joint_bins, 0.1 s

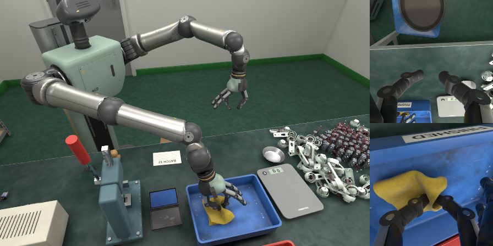R joints 92 -5 -120 16 -56 18 80, 844 -126 33, 45 1 -89, 65 68 34, 1, tips 0 -12 145, 23 81 144, 0 7 147, -23 80 144. L joints 118 28 -123 58 -76 34 -23, 692 297 163, 12 -14 -98, 79 61 1, 22, tips 0 21 145, 23 -102 129, 0 -19 147, -23 -102 129. Torso joints 557. Camera 941 -516 759, -42 63 -65, 83 55 0

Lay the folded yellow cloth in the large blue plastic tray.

128 126 119 127 131 135 134 42 128 125 129 128 129 127 128 133 129 128 131 126 128 128 128 128 128 128 128 45 128 128 128 128 128 128 128 128 128 128 128 128 128
